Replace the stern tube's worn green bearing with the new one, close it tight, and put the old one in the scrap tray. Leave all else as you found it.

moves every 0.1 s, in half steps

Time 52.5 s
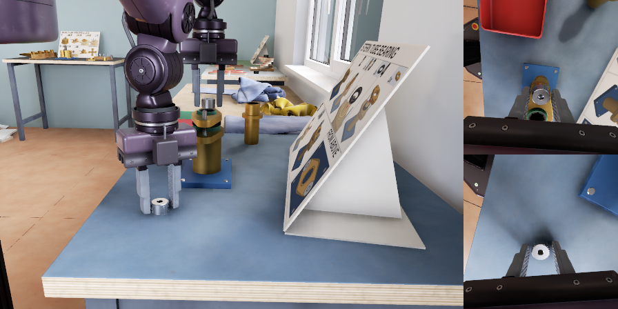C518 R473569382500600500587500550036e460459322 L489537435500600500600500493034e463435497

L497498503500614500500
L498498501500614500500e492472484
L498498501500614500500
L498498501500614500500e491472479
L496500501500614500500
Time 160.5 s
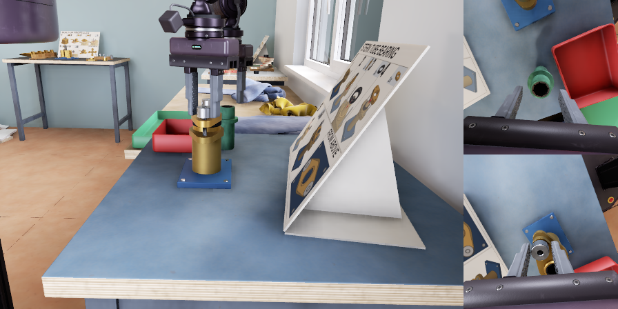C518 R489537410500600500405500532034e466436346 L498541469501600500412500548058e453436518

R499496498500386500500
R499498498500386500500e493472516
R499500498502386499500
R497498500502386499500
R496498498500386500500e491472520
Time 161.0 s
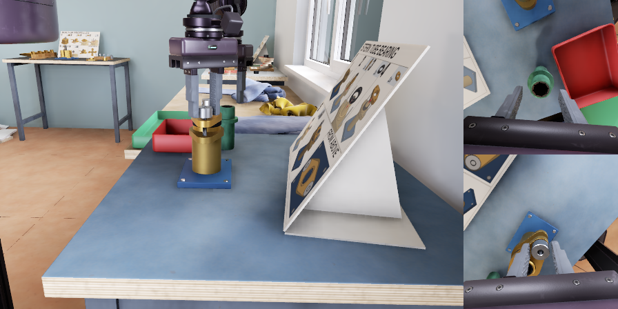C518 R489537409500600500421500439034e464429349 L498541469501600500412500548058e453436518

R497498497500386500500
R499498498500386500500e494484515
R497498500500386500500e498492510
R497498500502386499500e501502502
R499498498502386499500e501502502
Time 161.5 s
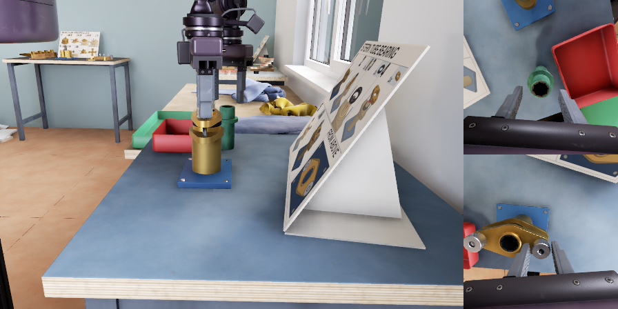C518 R489537410500600500529500404034e462425352 L498541469501600500412500548058e453436518

R497498497500386500500e501504502
R499498498500386500500e503504503
R499500498500386500500e501502504
R499498498500386500500e503504500
R497498500500386500500
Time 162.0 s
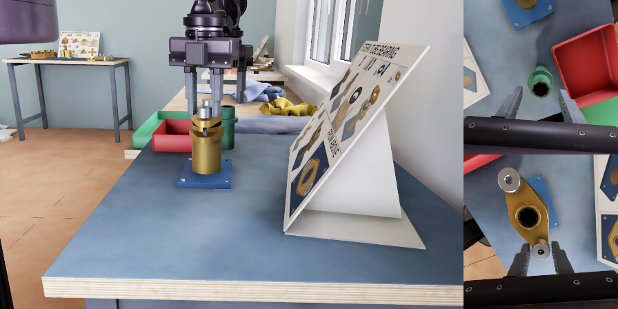C518 R489537409500600500596500471034e462425353 L498541469501600500412500548058e453436518

R499498498502386499500e501502502
R497498497500386500500e502504499
R496500498500386500500e503504503
R499498498500394500466
R497498500500436500500
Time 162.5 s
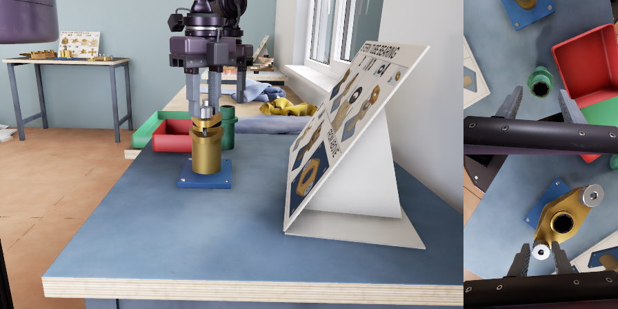C518 R489537409500600500564500577034e461423353 L498541469501600500412500548058e453436518

R497498500500478500500
hold
hold
hold
R497500497500508500500
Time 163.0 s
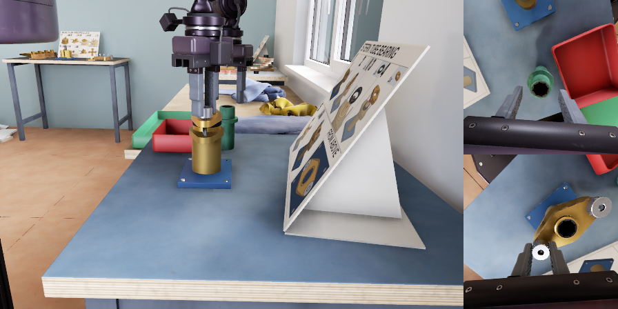C518 R489537410500600500556500583026e461423354 L498541469501600500412500548058e453436518

R497500497500548500500
R497500497500592500500
R497500497500610500500
R497500497500614500500
R497500497500614500500
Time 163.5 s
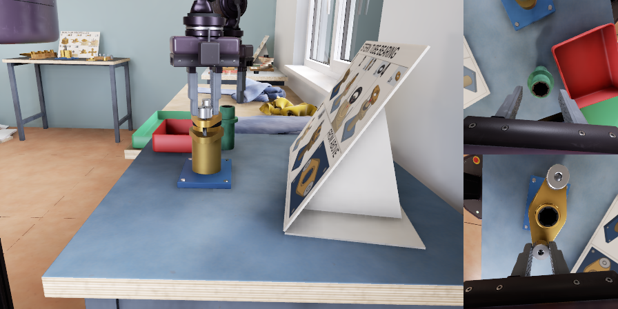C518 R489537410500600500596500529026e463429350 L498541469500600500412500548058e453436518

R497500497500614500500
R496500495500614500500e510526490
R496500495500614500500
R495500497500614500500
R495500497500614500500
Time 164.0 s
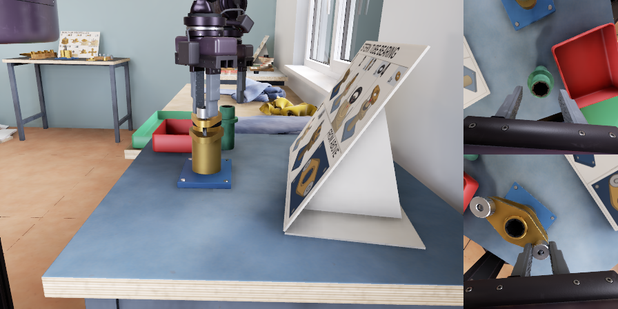C518 R489537410500600500561500421026e466437345 L499541470501600500412500548058e453436518

R495500497500614500500e508526494
R495500497500614500500
R493500498500614500500e504514499
R493500498500614500500e501502504
R494500499500614500500e503506503
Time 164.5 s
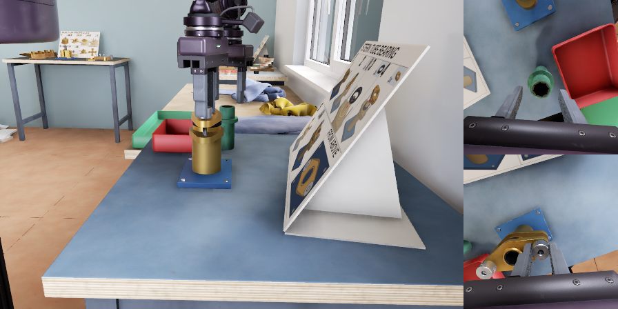C518 R489537409501600500458500409026e467441344 L499541469500600500412500548058e453436518

R494500499500614500500e501500504
R494500499500614500500
R494500499500612500500e501498504
R496500501501612502500e501498504
R496500501501614502500e501500504
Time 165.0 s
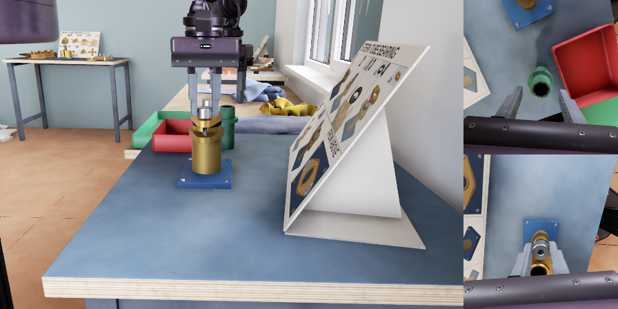C518 R489537409500600500401500484026e467441344 L498541469501600500412500548058e453436518

R496500501500614500500e501502502
R496500501500614500500
R497500500502614499500e502504499
R497500500502606499500e501498504
R497500500500566500500
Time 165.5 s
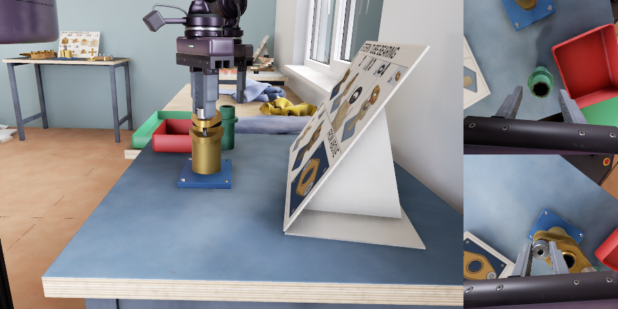C518 R489537409500600500448500585026e467441344 L498541469501600500412500548058e453436518

hold
R499500498500504500500
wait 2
R499500498500500500510
R497500500500500500508
hold
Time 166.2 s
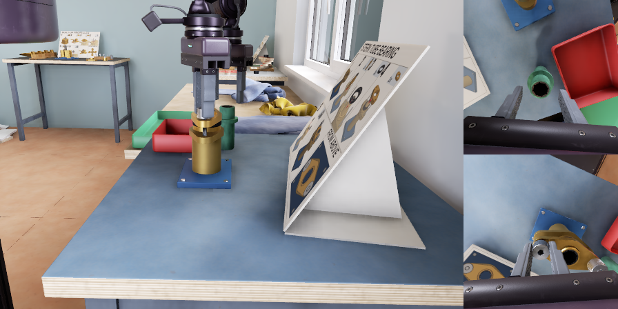C518 R489537409500600500457500590026e467442344 L498541469501600500412500548058e453436518

hold
R499498498500492500500
R499498498500452500500
R497498500502408499500e496482508
R497498500500388500500
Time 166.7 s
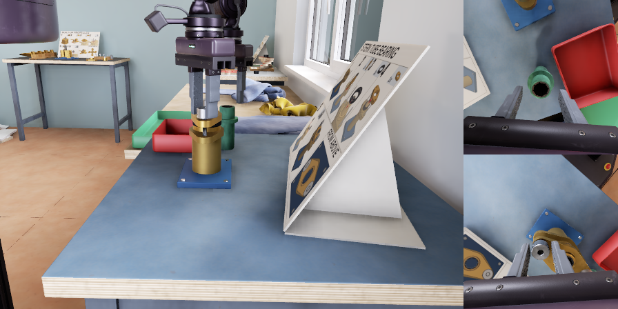C518 R489537409500600500427500569034e467440344 L498541469501600500412500548058e453436518

R499498498500386500500e494472515
R499498498500386500500
R497498500500386500500
R497500500500386500500e493474516
R499500498502386499500
